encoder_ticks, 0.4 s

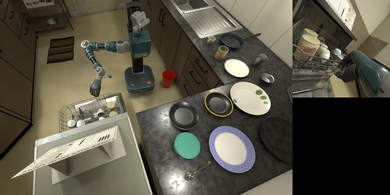R joints 98 109 -109 130 12 -47 80, 452 -458 649, 49 -22 -84, 77 -34 54, 8, tips 15 32 124, 21 56 125, 4 55 125, -12 55 122, -28 66 110. Torso joints 318. Base. Camera 1141 -153 1729, -47 10 -88, 20 98 1
3163,3290,811,3532,2185,1515,2957,8,15,32,124,21,56,125,4,55,125,-12,55,122,-28,66,110,318,0,0,2048

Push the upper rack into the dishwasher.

3161,3092,787,3392,2120,1492,3071,0,15,40,125,21,51,126,4,52,125,-12,51,122,-28,57,110,318,0,0,2048
